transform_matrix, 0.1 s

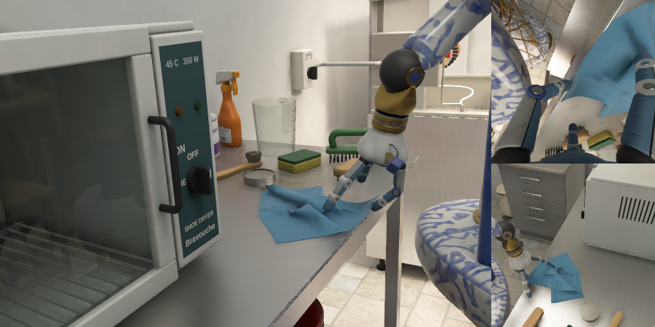R 80 314 18, 15 15 -98, 70 68 21, 120, tips 0 -11 146, 84 48 139, -84 48 139. Camera -704 714 374, 93 -20 -30, -23 -97 -7
matrix: -0.698 0.701 0.148 0.080 0.716 0.681 0.153 0.314 0.007 0.213 -0.977 0.018; gripper: 0.120; thumb: 0.000 -0.011 0.146; index: 0.084 0.048 0.139; middle: -0.084 0.048 0.139

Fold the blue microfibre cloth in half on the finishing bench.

matrix: -0.698 0.701 0.146 0.082 0.716 0.682 0.147 0.317 0.004 0.207 -0.978 0.021; gripper: 0.121; thumb: 0.000 -0.010 0.146; index: 0.084 0.049 0.139; middle: -0.084 0.048 0.138
